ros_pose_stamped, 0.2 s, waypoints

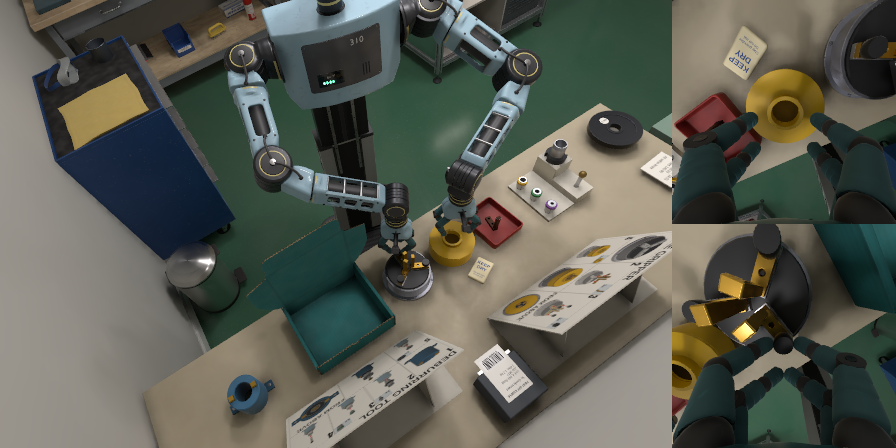R 448 10 99, 0 0 -100, -37 -93 0, 20, tips 19 -18 130, 19 18 130, -19 8 128, -19 -8 128. L 463 179 128, 0 0 -100, -24 -97 0, 53, tips 19 35 131, 19 -35 131, -19 -34 131, -19 35 131. Base. Camera 997 -176 1138, -55 3 -84, 27 95 -15
right_pose: {position: {x: 0.4478, y: 0.0096, z: 0.0988}, orientation: {x: 0.982, y: -0.187, z: 0.001, w: 0.002}}
right_gripper: {position: 0.0195}
right_thumb: {thumb_x: 0.0185, thumb_y: -0.0182, thumb_z: 0.1302}
right_index: {index_x: 0.0186, index_y: 0.0176, index_z: 0.1304}
right_middle: {middle_x: -0.0186, middle_y: 0.0077, middle_z: 0.1277}
right_ring: {ring_x: -0.0186, ring_y: -0.0082, ring_z: 0.1281}
left_pose: {position: {x: 0.4629, y: 0.1786, z: 0.1282}, orientation: {x: -0.992, y: 0.123, z: 0.000, w: 0.001}}
left_gripper: {position: 0.0533}
left_thumb: {thumb_x: 0.0188, thumb_y: 0.0347, thumb_z: 0.1308}
left_index: {index_x: 0.0186, index_y: -0.0348, index_z: 0.1310}
left_middle: {middle_x: -0.0186, middle_y: -0.0345, middle_z: 0.1308}
left_ring: {ring_x: -0.0186, ring_y: 0.0347, ring_z: 0.1309}
base: {forward: 0.0000, left: 0.0000, turn_left: 0.000}

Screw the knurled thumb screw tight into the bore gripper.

right_pose: {position: {x: 0.4471, y: -0.0024, z: 0.0992}, orientation: {x: 0.991, y: 0.135, z: 0.001, w: 0.002}}
right_thumb: {thumb_x: 0.0185, thumb_y: -0.0184, thumb_z: 0.1301}
right_index: {index_x: 0.0186, index_y: 0.0175, index_z: 0.1303}
right_middle: {middle_x: -0.0186, middle_y: 0.0077, middle_z: 0.1275}
right_ring: {ring_x: -0.0186, ring_y: -0.0078, ring_z: 0.1279}
left_pose: {position: {x: 0.4629, y: 0.1784, z: 0.1283}, orientation: {x: -0.992, y: 0.122, z: 0.000, w: 0.001}}
left_gripper: {position: 0.0536}
left_thumb: {thumb_x: 0.0188, thumb_y: 0.0346, thumb_z: 0.1305}
left_middle: {middle_x: -0.0186, middle_y: -0.0348, middle_z: 0.1309}
left_ring: {ring_x: -0.0186, ring_y: 0.0340, ring_z: 0.1317}
base: {forward: 0.0000, left: -0.0001, turn_left: 0.000}
